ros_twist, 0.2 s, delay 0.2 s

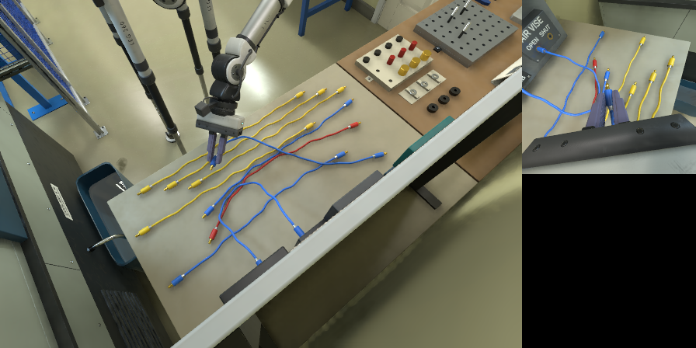R 703 -158 122, 43 -56 -70, -79 -61 0, 14. Base. Camera 1066 -259 769, -35 24 -90, 58 82 -1

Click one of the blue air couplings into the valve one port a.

twist: {linear: {x: 0.187, y: 0.171, z: 0.027}, angular: {x: -0.03, y: -0.01, z: 0.73}}
gripper: {position: 0.000}
cmd_vel: {linear: {x: 0.000, y: 0.000}, angular: {z: 0.00}}
